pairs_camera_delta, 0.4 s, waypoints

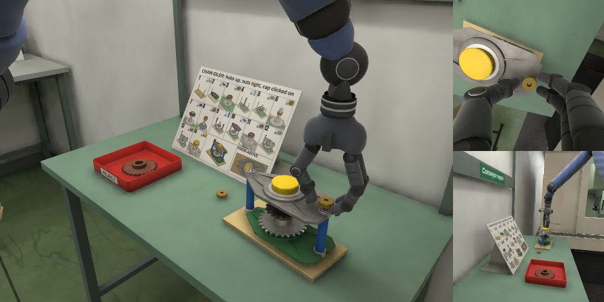R 196 92 733, 0 90 43, 87 22 -45, 32, tips 0 -28 177, 15 26 178, -15 27 178. Base. Camera 562, 0 -90 -44

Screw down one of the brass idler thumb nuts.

position x=-1 y=+0 z=+1 rotation rx=+0.4 ry=+0.0 rz=+0.1 grip=-4 thumb thumb_x=+0 thumb_y=+3 thumb_z=+0 index index_x=+0 index_y=-3 index_z=+0 middle middle_x=+0 middle_y=-2 middle_z=+0 | base forward=+0 left=+0 turn_left=+0.0
